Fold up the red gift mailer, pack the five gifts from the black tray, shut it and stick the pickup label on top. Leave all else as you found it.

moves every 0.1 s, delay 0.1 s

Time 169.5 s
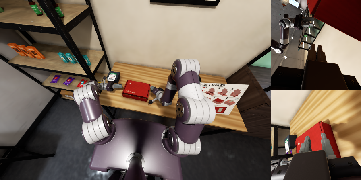C558 R537674362473555579579559486023e553573316 L465675368599488509496541591008e426627325

R492500511508466485494 L475498512470480493513
R493501511507466485500 L474499512470480494500
R494501511507466484495 L472500511470480494505
R494502511508466484500 L470501510470480494500
R494502511508466484496 L470501510470480494505
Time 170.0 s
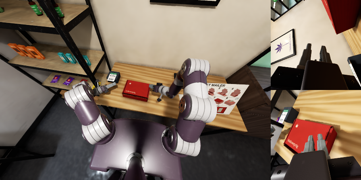C558 R533675368446557563584535541012e562574317 L451675374588492547478581554026e419621321

R495503510507467484500 L471502510470480494500
R496503509507468484493 L472502509471480495505
R496503510508467484500 L472502509470480495500
R496502509507469486500 L472502509470480494504
R498501505504481491500 L472503508470480494500
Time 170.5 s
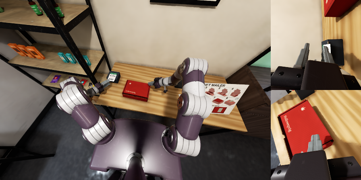C558 R530677374434568533549504587000e563577321 L435677380564518574480598493040e415605315

R500500501 L473503507472482495500
L483501503482489497500
hold
hold
hold
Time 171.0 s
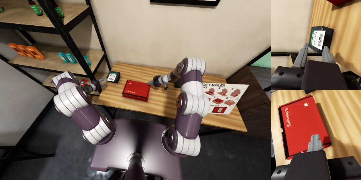C558 R530677375435571528539500592000e562577323 L426678382550540577492591459040e415593314

hold
hold
R501499497
hold
hold
hold
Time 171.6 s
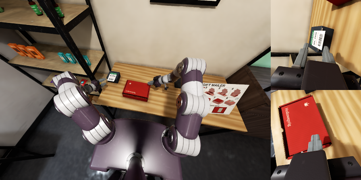C558 R530677374435571528539500592000e562577322 L426678382550540577492591459040e416593314

L506513510
L511526521
L512526525
L512520524500500500500
L513511521
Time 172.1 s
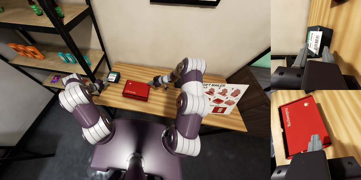C558 R530677374435571528539500592000e562577322 L430688391551539577492591459040e418602319

L513504516
L508499508
L503498502
hold
L500499499500500501460
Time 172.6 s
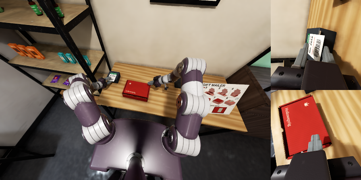C558 R530677374435571528539500592000e562577322 L434690397551540577492591459040e421606324

hold
L501499499
hold
hold
hold
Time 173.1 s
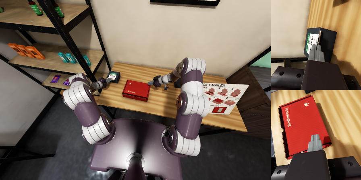C558 R530677374435571528539500592000e562577322 L434690397550540577491591459000e421606324

L500494495
L499486491501500500500
L497471482506501499500
L500462474512502497500
L516473469513502497500
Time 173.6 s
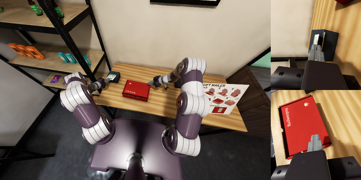C558 R530677374435571528539500592000e562577322 L433679390552532579493594467000e420599319

L535491467512501497500
L547499468511501497500
L551500470509502498500
L553500476507502498500
L554500482
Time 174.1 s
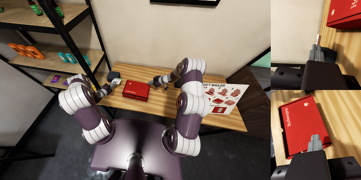C558 R530677374435571528539500592000e562577322 L453678376554517583495598482000e426600317

L556500485503500499500
L556499487503500499500
L557499486503501499500
L557500486503501499500
L557500486
